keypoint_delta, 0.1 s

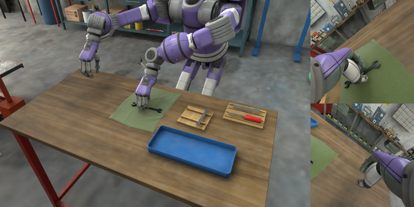R -307 533 965, 0 100 0, -42 0 -91, 30, tips 15 24 124, 21 70 125, 4 69 125, -12 70 122. L -81 654 868, 0 100 0, 46 0 89, 23, tips 15 -28 124, 23 -66 125, 7 -66 125, -10 -40 66. Base. Camera 1510, -3 60 80, 100 4 0

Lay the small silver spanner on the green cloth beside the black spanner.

R500500500498500496502500504t500500500i500500500m500500500r500500500 L500484500498500496502500504t500500500i500500500m500500500r500500500 B500500500
